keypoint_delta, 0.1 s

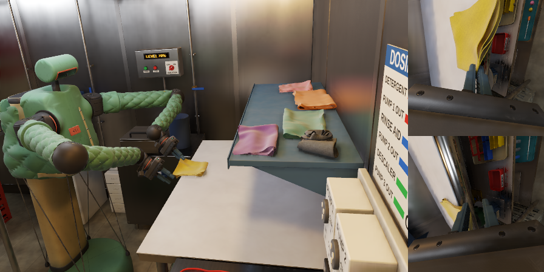R -227 760 1489, 78 61 -14, -61 79 11, 27. L -169 712 1621, 68 63 -37, -56 78 30, 4. Base. Camera 1646, -3 34 94, 100 8 0

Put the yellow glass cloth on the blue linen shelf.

R500491499501501501501501501 L500500500502496498497503501 B500500500
